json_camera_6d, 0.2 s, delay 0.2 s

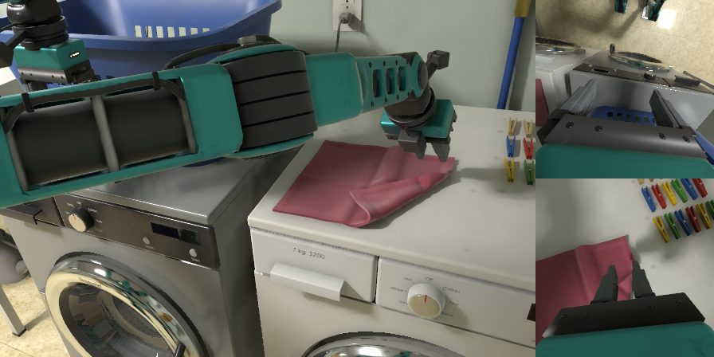R 275 -47 755, 50 41 76, 80 13 -59, 28. L -303 -88 699, 8 85 53, -91 -16 39, 94. Camera 1296, -8 -84 -53
{"right": {"position": [0.275, -0.047, 0.755], "rotation": [0.346, -0.901, 0.263, 0.797, 0.134, -0.590], "gripper": 0.028}, "left": {"position": [-0.303, -0.088, 0.699], "rotation": [-0.416, 0.509, -0.754, -0.906, -0.161, 0.391], "gripper": 0.094}}

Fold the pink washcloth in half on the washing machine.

{"right": {"position": [0.203, -0.032, 0.732], "rotation": [0.730, -0.594, 0.339, 0.638, 0.412, -0.651], "gripper": 0.030}, "left": {"position": [-0.303, -0.088, 0.699], "rotation": [-0.416, 0.510, -0.753, -0.906, -0.161, 0.391], "gripper": 0.094}}
